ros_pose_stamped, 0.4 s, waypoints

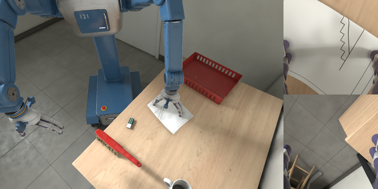R 670 -225 198, 2 0 -100, 0 100 0, 126, tips 0 -75 146, 12 74 147, -12 74 147. L 557 335 73, 1 1 -100, -53 -85 -1, 126, tips 0 75 146, 12 -74 146, -12 -73 147. Camera 997 153 799, -60 6 -80, 13 99 -2
right_pose: {position: {x: 0.6703, y: -0.2249, z: 0.1983}, orientation: {x: 0.000, y: 1.000, z: 0.000, w: 0.012}}
right_gripper: {position: 0.1261}
right_thumb: {thumb_x: 0.0000, thumb_y: -0.0749, thumb_z: 0.1456}
right_index: {index_x: 0.0115, index_y: 0.0736, index_z: 0.1467}
right_middle: {middle_x: -0.0115, middle_y: 0.0736, middle_z: 0.1467}
left_pose: {position: {x: 0.5569, y: 0.3355, z: 0.0726}, orientation: {x: -0.962, y: 0.274, z: -0.003, w: 0.004}}
left_gripper: {position: 0.1261}
left_thumb: {thumb_x: 0.0000, thumb_y: 0.0748, thumb_z: 0.1455}
left_index: {index_x: 0.0115, index_y: -0.0738, index_z: 0.1465}
left_middle: {middle_x: -0.0115, middle_y: -0.0734, middle_z: 0.1470}

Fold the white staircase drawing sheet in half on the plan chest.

right_pose: {position: {x: 0.6701, y: -0.2244, z: 0.1986}, orientation: {x: 0.000, y: 1.000, z: 0.000, w: 0.012}}
left_pose: {position: {x: 0.5564, y: 0.3335, z: 0.0726}, orientation: {x: -0.914, y: 0.406, z: -0.004, w: 0.002}}
left_thumb: {thumb_x: 0.0000, thumb_y: 0.0751, thumb_z: 0.1448}
left_index: {index_x: 0.0115, index_y: -0.0745, index_z: 0.1470}
